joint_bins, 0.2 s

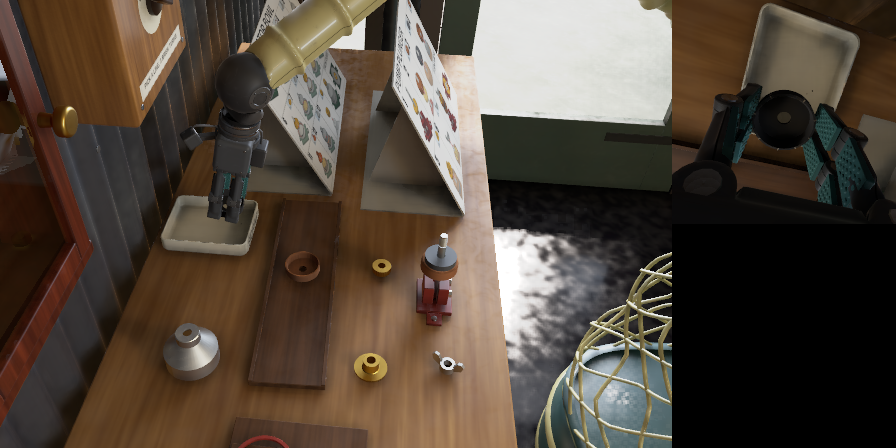R joints 116 4 36 63 -48 -55 43, 984 -42 863, 21 -1 -98, -9 -100 -1, 54. Torso joints 530. Base. Camera 801 801 1585, 0 -74 -68, -100 -1 1

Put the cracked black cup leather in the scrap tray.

123 127 128 118 130 125 125 107 128 128 128 128
